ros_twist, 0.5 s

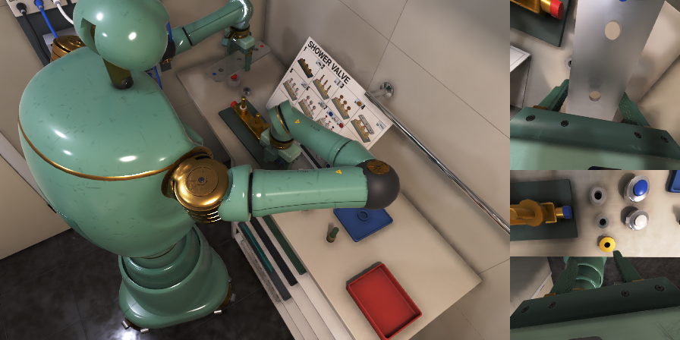R 363 -183 930, 0 0 -100, 0 -100 0, 64. L 615 251 908, 0 0 -100, 0 100 0, 84. Base. Camera -110 -510 1762, 42 36 -84, 71 -70 6

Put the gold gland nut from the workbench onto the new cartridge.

right_twist: {linear: {x: -0.023, y: -0.054, z: -0.122}, angular: {x: 0.00, y: 0.00, z: 0.00}}
right_gripper: {position: 0.064}
left_twist: {linear: {x: 0.000, y: 0.000, z: 0.000}, angular: {x: 0.00, y: 0.00, z: 0.00}}
left_gripper: {position: 0.073}
cmd_vel: {linear: {x: 0.000, y: 0.000}, angular: {z: 0.000}}
